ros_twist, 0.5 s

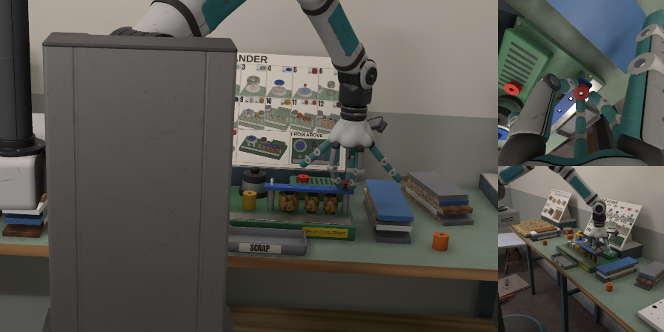R 458 -465 84, 0 0 -100, -92 40 0, 25, tips 0 -21 147, 111 -36 131, 12 17 147, -12 16 147, -113 -37 129. Base. Camera -1178 -19 646, 94 -12 -31, -11 -99 5

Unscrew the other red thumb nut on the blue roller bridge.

twist: {linear: {x: 0.000, y: 0.000, z: -0.001}, angular: {x: 0.01, y: 0.01, z: 1.99}}
gripper: {position: 0.007}
thumb: {thumb_x: 0.000, thumb_y: 0.023, thumb_z: -0.014}
index: {index_x: -0.022, index_y: 0.008, index_z: 0.019}
middle: {middle_x: -0.014, middle_y: -0.020, middle_z: -0.015}
ring: {ring_x: 0.016, ring_y: -0.021, ring_z: -0.016}
little: {little_x: 0.020, little_y: 0.006, little_z: 0.017}
cmd_vel: {linear: {x: 0.000, y: 0.000}, angular: {z: 0.000}}
